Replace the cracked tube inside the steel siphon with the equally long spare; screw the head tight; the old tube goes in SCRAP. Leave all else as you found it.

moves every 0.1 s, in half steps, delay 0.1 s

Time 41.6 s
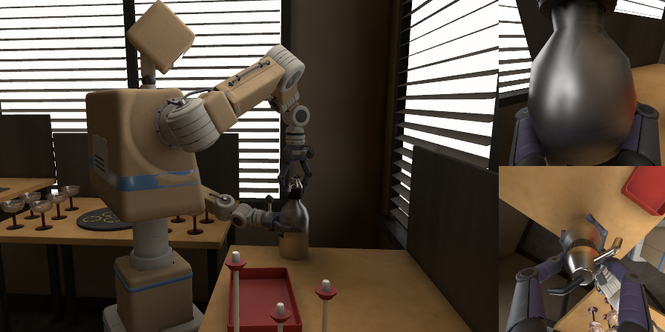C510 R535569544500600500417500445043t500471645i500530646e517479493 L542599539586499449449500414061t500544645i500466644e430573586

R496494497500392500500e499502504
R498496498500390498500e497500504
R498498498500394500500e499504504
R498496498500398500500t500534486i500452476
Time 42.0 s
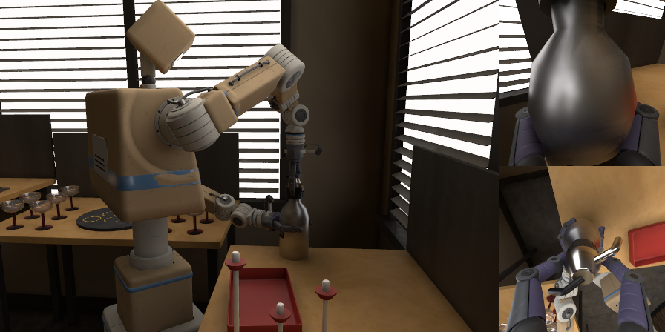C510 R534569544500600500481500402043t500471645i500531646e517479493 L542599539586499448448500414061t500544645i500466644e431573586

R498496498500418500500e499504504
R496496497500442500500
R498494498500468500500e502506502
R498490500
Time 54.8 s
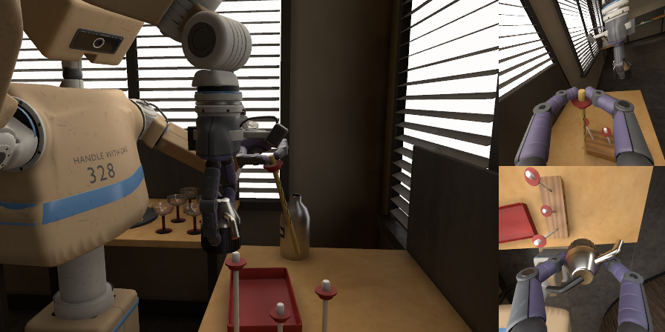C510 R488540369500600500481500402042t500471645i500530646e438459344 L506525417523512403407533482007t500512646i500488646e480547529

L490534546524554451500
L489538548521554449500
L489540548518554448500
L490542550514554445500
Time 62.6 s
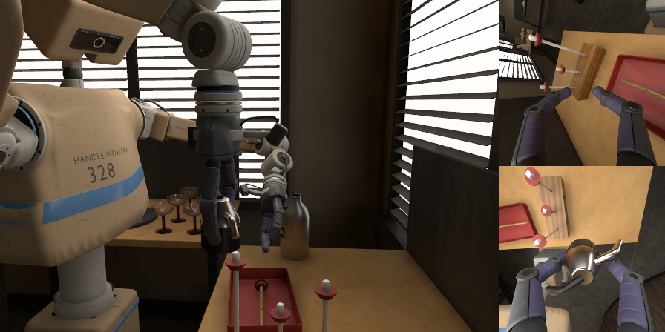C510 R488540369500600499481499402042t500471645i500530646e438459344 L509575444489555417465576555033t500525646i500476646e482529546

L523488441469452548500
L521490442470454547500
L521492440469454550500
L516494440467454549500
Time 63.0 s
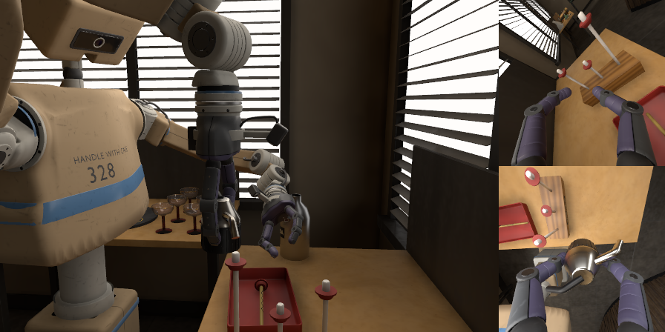C510 R488540369500600499481499402042t500471645i500530646e438459344 L515572431504535406426564520033t500525646i500476646e478543543

L513496439467454549500
L512496440467458549500
L510496441465460550500
L508496446467462544500
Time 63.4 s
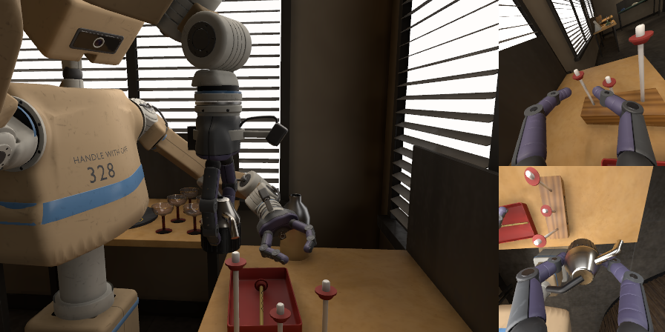C510 R488540369500600499481499402042t500471645i500530646e438459344 L519571419525517405407532481033t500525646i500476646e471558534

L506496452473466539500e465544442
L504496464481476528500
L500498478487486518500
L497498490
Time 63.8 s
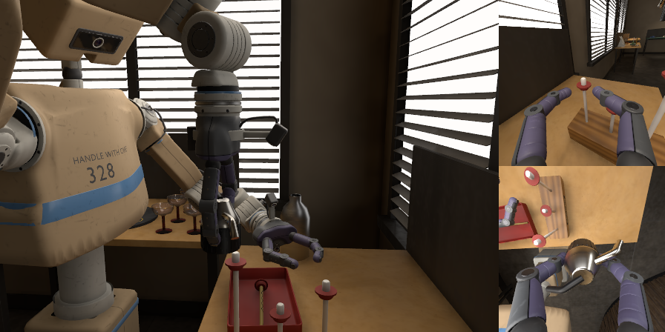C510 R488540369500600500481500402042t500471645i500530646e438459344 L522571410541509409409502459033t500525646i500476646e464568522

L496496497498498501500
hold
hold
hold
L502500487t500497499i500503499
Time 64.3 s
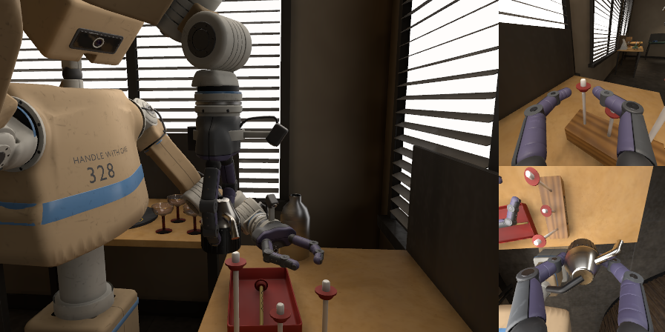C510 R488540369500600500481500402042t500471645i500530646e438459344 L522571409543508410410500457033t500525646i500476646e463569521

L509502470t500493498i500509498
L513504460t500497499i500504499
L514506457502498499500t500494499i500509498
L514504461t500503501i500496501
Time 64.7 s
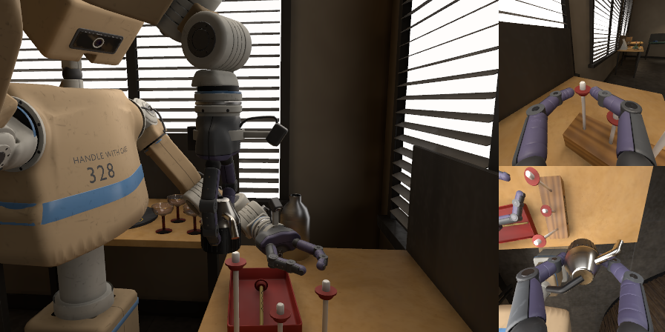C510 R488540369500600499481499402042t500471645i500530646e438459344 L524572403542508410410500457022t500520645i500481645e464568515

L511500469
L509500478i500494502
L507500483
L504498491
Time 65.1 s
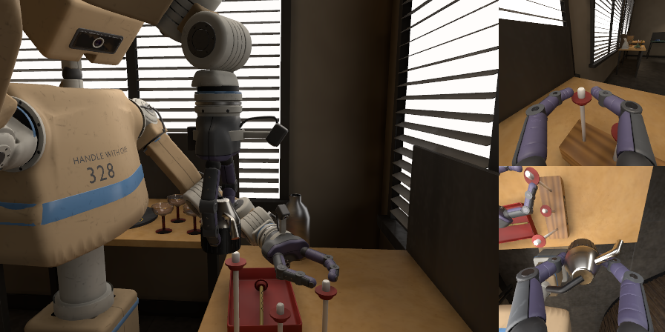C510 R488540369500600500481500402042t500471645i500530646e438459344 L527573396543509410410500457028t500523646i500478646e465566506

Rt500527491
L496496502
hold
hold
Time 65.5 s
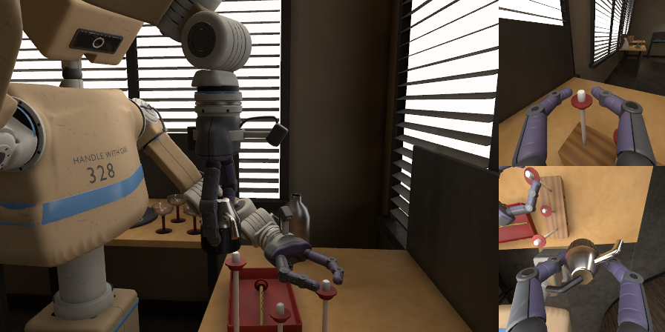C510 R488540369500600500481500402042t500471646i500530646e438459344 L527573394543509410410500457029t500523646i500477647e466565505

hold
Ri500460481 L499496503
L500496504
Ri500460482
Rt500527491
hold
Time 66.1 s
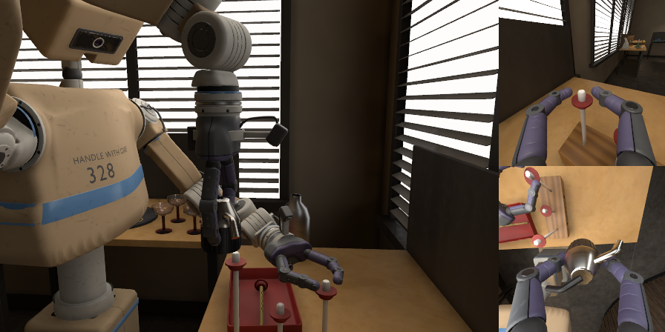C510 R488540369500600500481500402042t500471646i500529646e438459344 L528573394543509410410500457029t500523646i500477647e466565505

hold
Lt500496500i500505500
hold
Lt500496500i500505500
Lt500496500i500505500
Lt500496500i500505500
Rt500526491i500461483 Lt500496500i500505500
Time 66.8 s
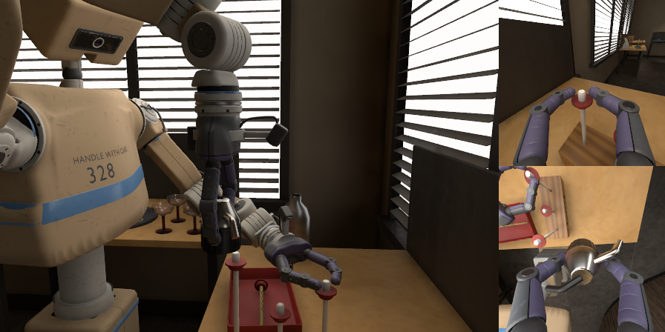C510 R488540369500600500481500402042t500471646i500529646e438459344 L528573394543509410410500457019t500518646i500483647e466565505

Lt500496500i500505500
Lt500496500i500505500
Lt500501500i500501499
Lt500496498i500508496
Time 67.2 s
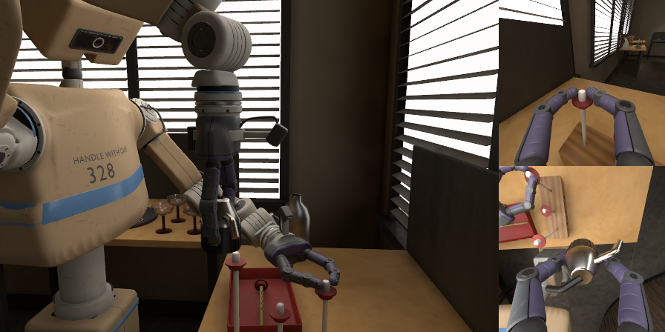C510 R488540369500600500481500402042t500471646i500529646e438459344 L528573394543509410410500457010t500514646i500487647e466565505

Lt500491496i500515493
Lt500487494i500518491
Li500517492
Lt500488495
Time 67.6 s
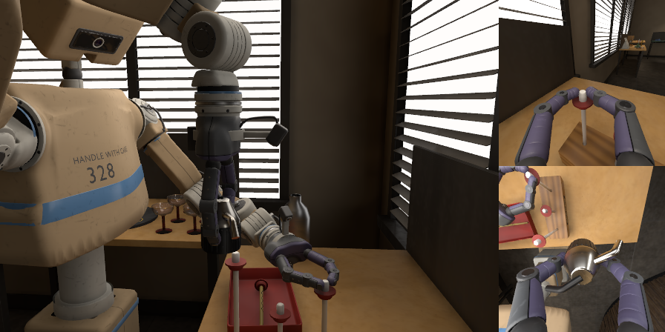C510 R488540369500600500481500402042t500471646i500529646e438459344 L528573394543509410410500457008t500514645i500489646e466565505

hold
hold
L496480502
L496458502
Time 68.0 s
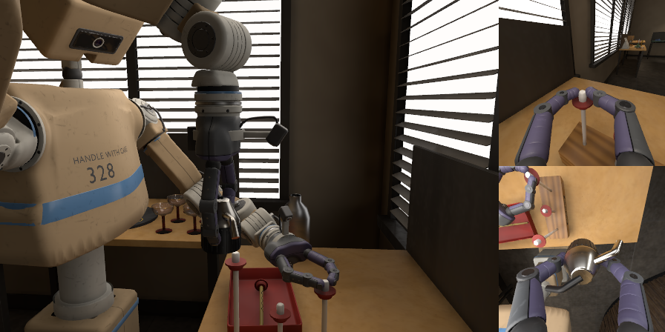C510 R488540369500600500481500402042t500471646i500529646e438459344 L528573394543509410410500457007t500513645i500489646e466565505

L497436504
L498420505498502501500e527476509
L499412512498506501500e537466515
L500414522497516499500
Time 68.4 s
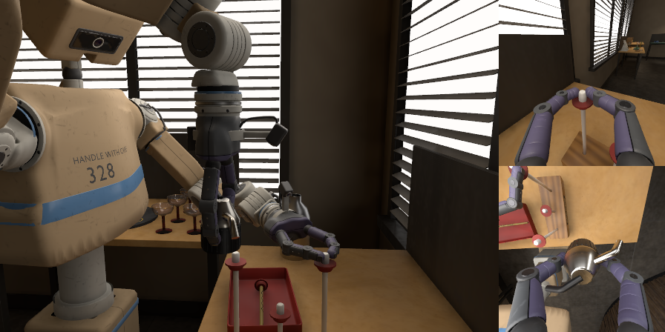C510 R488540369500600500481500402042t500471646i500529646e438459344 L527559395542509410410500457007t500513645i500489646e469562506

L504432547495538498500
L507452575491560500500
L517456597492564502500
L526446611493556504500
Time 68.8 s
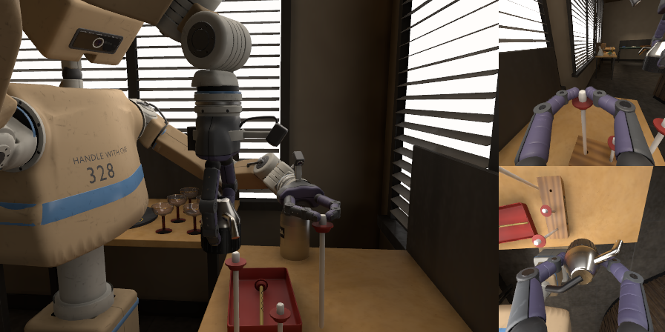C510 R488540369500600500481500402042t500471646i500529646e438459344 L528547406513505401401499486007t500513645i500489646e479552514

L538432604496538502500
L547422590500518500500
L556412581502502499500
L557414570504492498500
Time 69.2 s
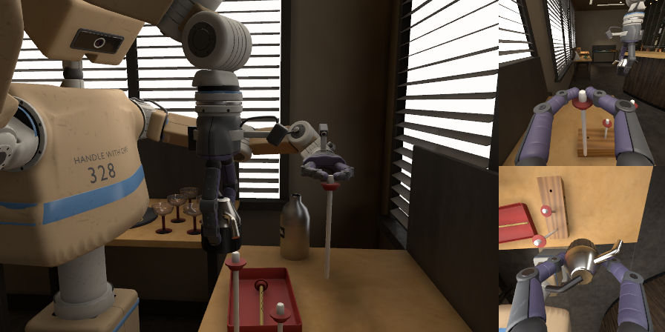C510 R488540369500600499481499402042t500471646i500529646e438459344 L537533426491503400400498508007t500513645i500489646e489528519

L555418557505488497500
L549428547507484496500
L534446532505486497500e499456503
L520464521504490498500
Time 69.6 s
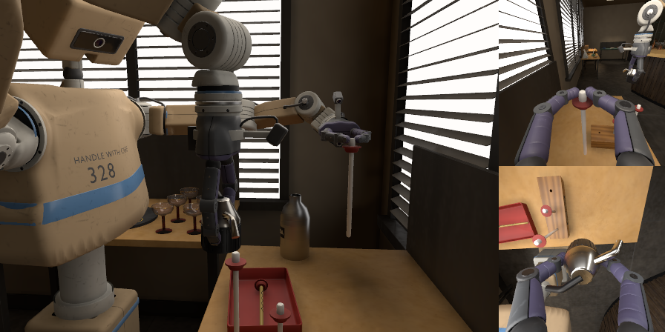C510 R488540369500600499481499402042t500471646i500529646e438459344 L550517437501507400400500499007t500513645i500489646e491511520

L506480512
hold
hold
hold
hold
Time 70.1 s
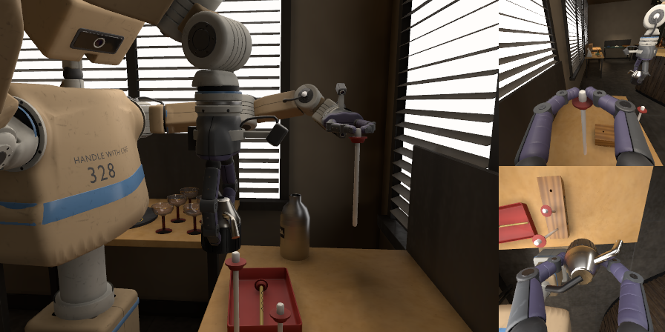C510 R488540369500600499481499402042t500471646i500529646e438459344 L552514439504508400400500496007t500513645i500489646e491508521

hold
L490498498
L488498499
hold
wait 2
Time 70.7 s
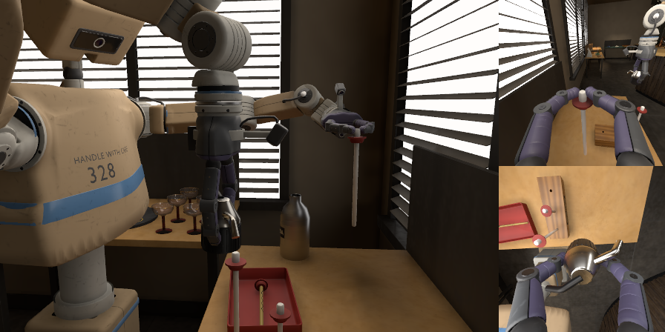C510 R488540369500600499481499402042t500471646i500529646e438459344 L552514439504508400400500496007t500513645i500489646e491508522

B500501501
B503505508
B507511520
L496500506 B512519533
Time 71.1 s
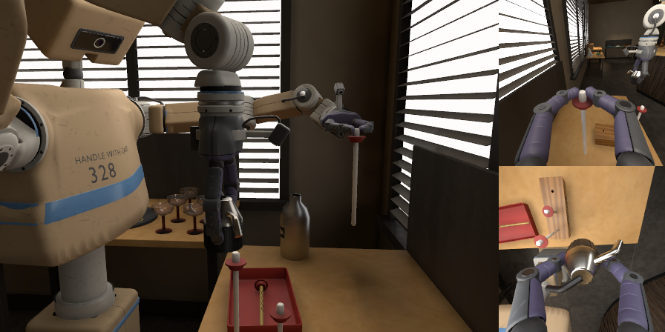C510 R489540371500600500482500402042t500471646i500529646e439459345 L552514442505508401400500495007t500513645i500489646e490509523

B516526545
B520533556
B522538564
L492496501500500500500 B524541570
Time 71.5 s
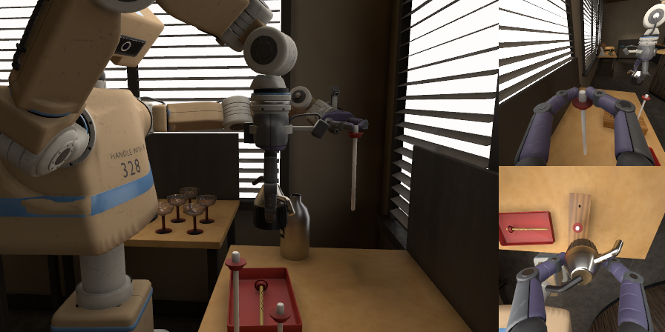C510 R509540396500600500496500400042t500471646i500529646e460459361 L561515475520508402402500480007t500513645i500489646e488509543

B525544575
B526546578
Rt500527490 B526546578
B525544575
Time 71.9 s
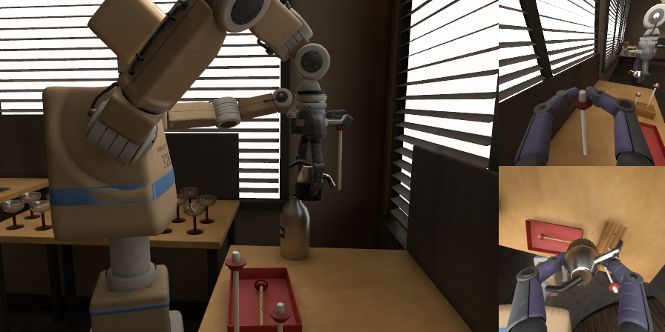C510 R530540439500600499519500402042t500471646i500529646e489459392 L563515527541508409409500459007t500513645i500489646e477509577

B523541570
B522539565
B519532555
B516526545
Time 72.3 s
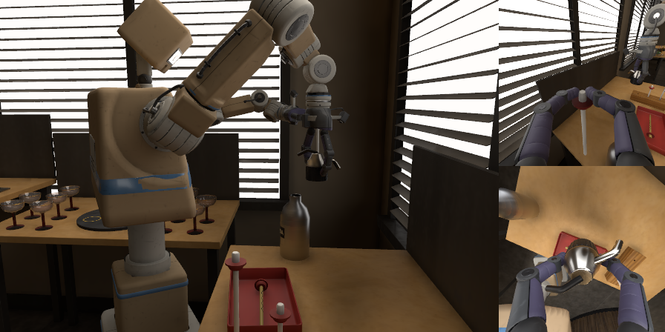C510 R540540481500600499538499408042t500471646i500529646e511459428 L555514575558508419419500441007t500513645i500489646e460509607

Lt500488495i500516494 B512520534
B507513522
L496496491
Li500517492
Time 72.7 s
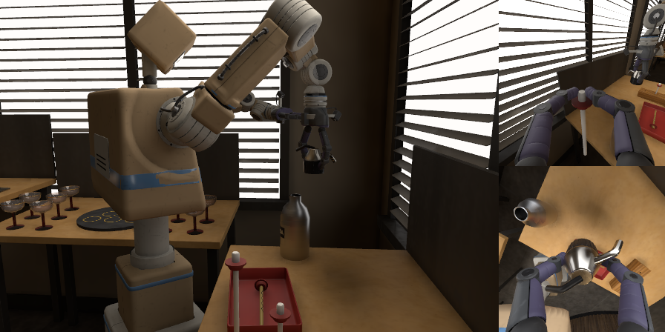C510 R542540501500600499546499411042t500471646i500529646e519459448 L548515595565508425425500434007t500512645i500488647e449509621

hold
hold
hold
hold
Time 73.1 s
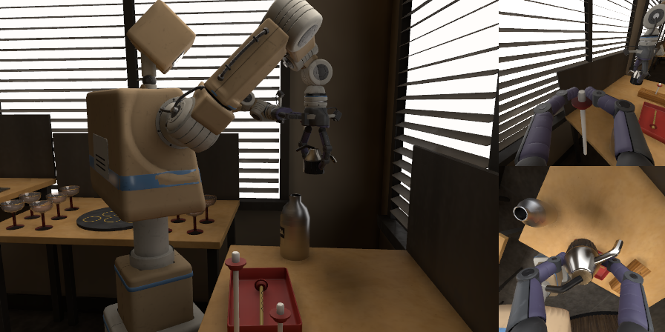C510 R542540500500600500546500411042t500471646i500529646e519459449 L549514594565508425424500434007t500512645i500488647e449509620

hold
hold
hold
hold
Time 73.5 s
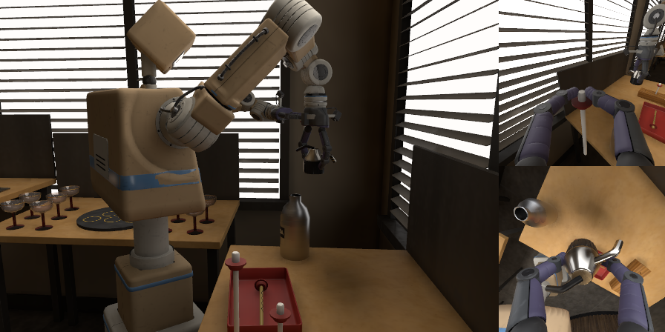C510 R542540500500600500546499411042t500471646i500529646e519459449 L549514594565508425424500435007t500512645i500488647e449508620

hold
L490498480504506503500
L484502458505512505500
L478504428509520508500
L471506409513524509500
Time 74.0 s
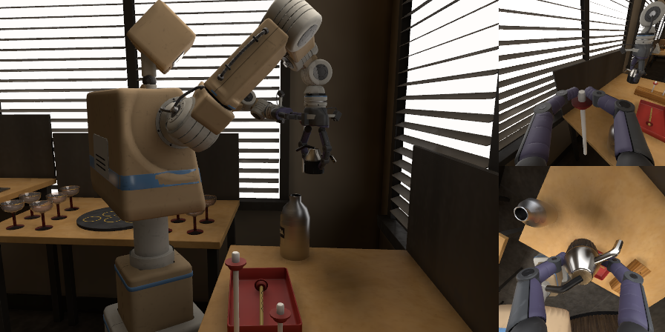C510 R542540500500600499546499411042t500471646i500529646e519459449 L548515590562511422422500438007t500512645i500488647e450507619

L468504394511526508500
L463506387509526508500
L462504384501524504500
L459500386494520499500
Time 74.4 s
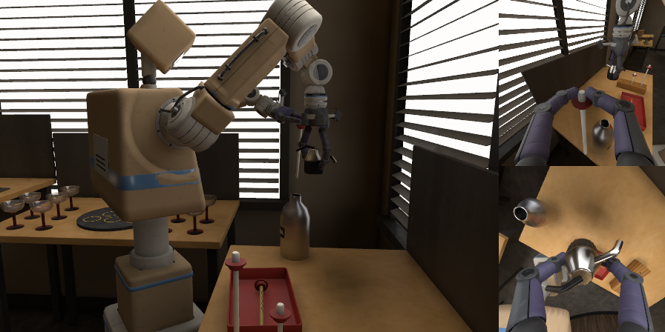C510 R542540500500600500546499411042t500471646i500529646e519459449 L542517569546521414412499453007t500512645i500488647e453507616

L461496398487512491500
L466496416484506489500
L477504453487502491500
L488516479493502496500
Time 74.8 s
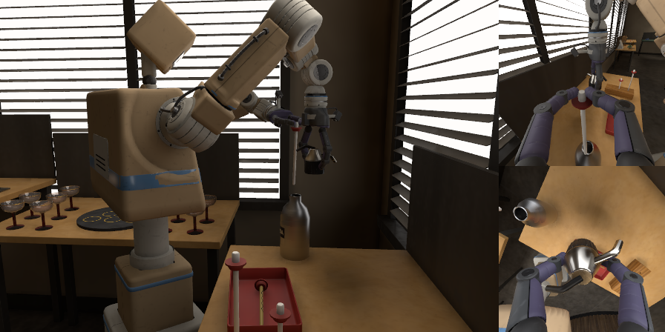C510 R542540500500600500546500411042t500471646i500529646e519459449 L535517547538513408408500462007t500512645i500488647e453521615

L495514495
hold
hold
Li500518491
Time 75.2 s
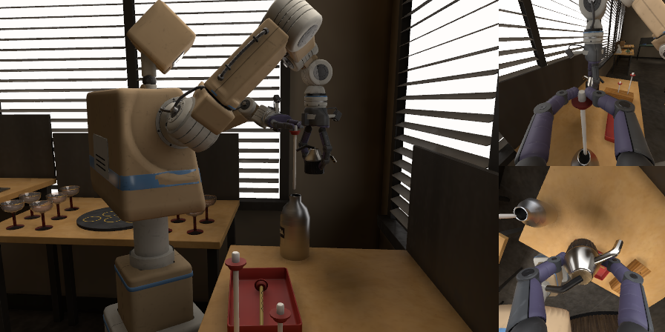C510 R542540500500600500546500411042t500471646i500529646e519459449 L534519544537509408407500462007t500512645i500488647e452526614

hold
hold
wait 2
L497496504
hold
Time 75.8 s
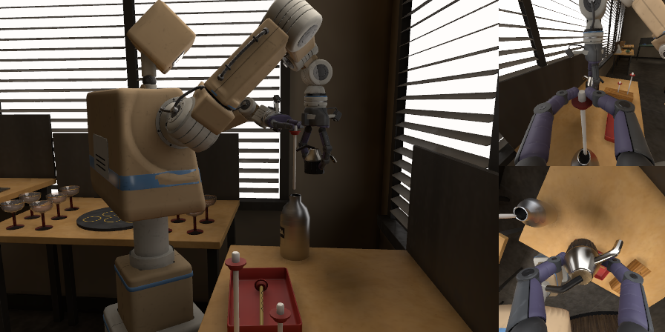C510 R542540500500600500546500411042t500471646i500529646e519459449 L534519544537509408407500462007t500512645i500489646e452526614

hold
hold
L498514500
L502532500
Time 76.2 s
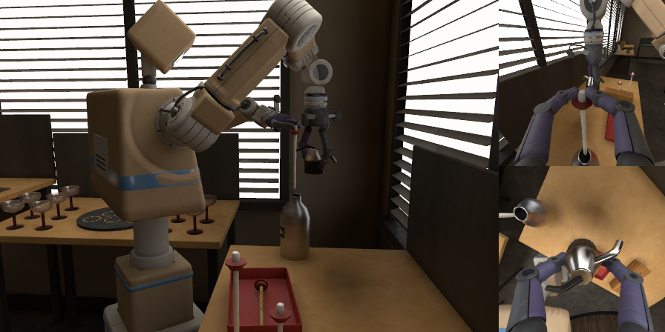C510 R542540500500600500546500411042t500471646i500529646e519459449 L534519545537509408407500462007t500512645i500489646e452525614

L502544500500496500500e494520501
L498550500500492500500
L494566499500486500500
L492580498500478500500
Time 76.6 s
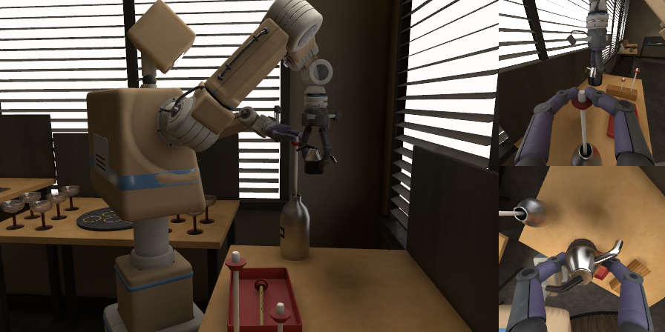C510 R542540500500600500546500411042t500471646i500529646e519459449 L535530545541509409409500459007t500512645i500489646e451530614

L492588498500472500500
L492592498498472500500
L493592496498472498500
L493590496500474498500e452566484
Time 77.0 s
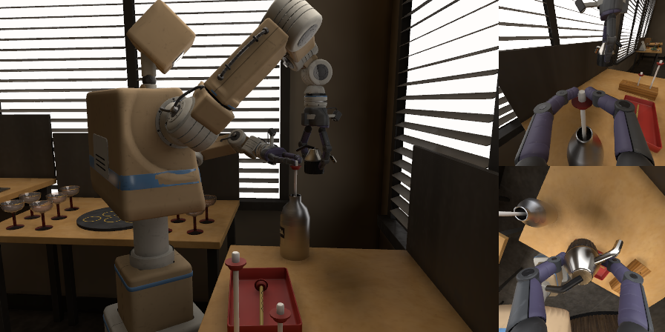C510 R542540500500600500546500411042t500471646i500529646e519459449 L534549544557509419418500442007t500512645i500489646e441549614

L495576497500478500500
L496562499500484500500
L496546499500490500500
L496530499
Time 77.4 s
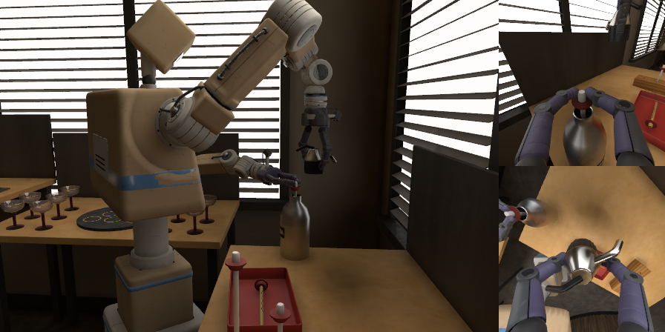C510 R542540500500600500546500411042t500471646i500529646e519459449 L534565544568508428427500431007t500512645i500489646e432561610

L496522499500498500500
L496518499
L498510500
hold
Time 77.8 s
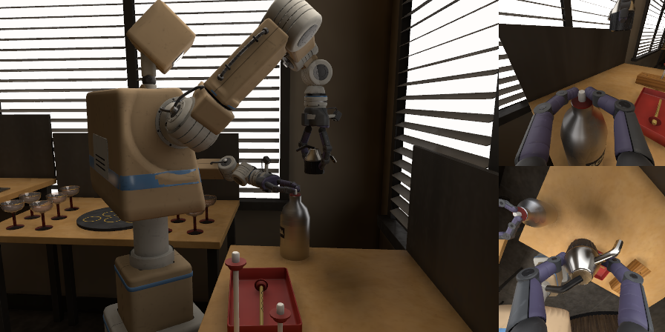C510 R542540500500600500546500411042t500471646i500529646e519459449 L534570544569508429428500430007t500512645i500489646e430563608

hold
hold
Lt500493497i500513494
Lt500498499i500504498
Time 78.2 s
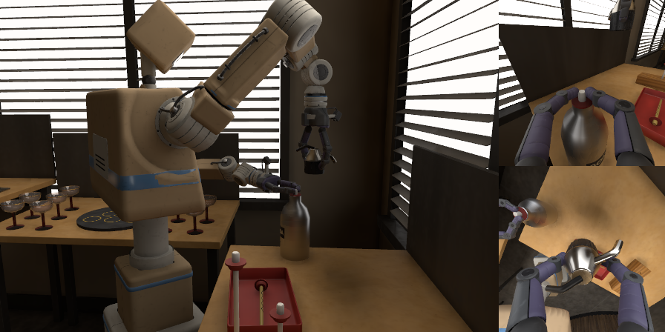C510 R542540500500600500546500411042t500471646i500529646e519459449 L534570544569508428428500430007t500512645i500489646e431563608

Lt500501500i500499500
Lt500503500i500497500
Lt500505500i500493500
Lt500519500i500479500
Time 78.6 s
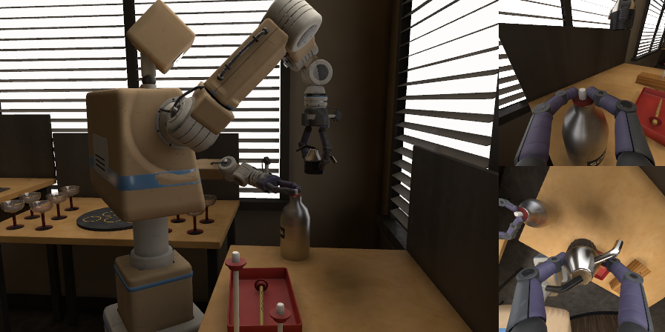C510 R542540500500600500546500411042t500471646i500529646e519459449 L534571544569508429428500430012t500516645i500487646e430563608

Lt500530500i500471500
Lt500536500i500464500
Lt500531500i500467499
Li500477499
